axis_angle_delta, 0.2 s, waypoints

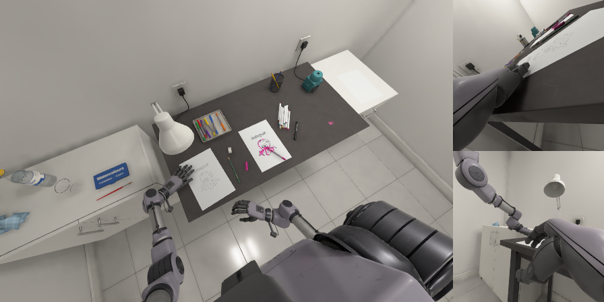R 154 -64 766, 23 78 -58, 75 23 61, 58, tips 15 11 124, 24 83 125, 5 83 125, -14 84 122, -36 84 109. L 467 116 702, 15 -31 -94, -40 85 -34, 31, tips 56 -104 75, 30 -144 96, 5 -155 100, -20 -146 96, -44 -122 85. Base. Camera 209 -28 1615, 31 -18 -93, -50 -87 0

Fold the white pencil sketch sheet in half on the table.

right position: -0.1 0.0 0.1; rotation: -0.10 0.86 0.51 0.4; gripper: 5.8; thumb: 0.0 -0.1 0.0; index: 0.0 0.0 0.0; middle: 0.0 0.0 0.0; ring: 0.0 0.0 0.0; little: 0.0 0.0 0.0
left position: -2.7 -0.4 -0.5; rotation: 0.91 0.41 0.00 1.0; gripper: 2.7; thumb: 0.0 0.0 0.0; index: 0.0 0.2 0.3; middle: 0.0 0.5 0.6; ring: 0.0 0.3 0.3; little: 0.0 0.1 0.1
base: 0.0 0.0 0.0
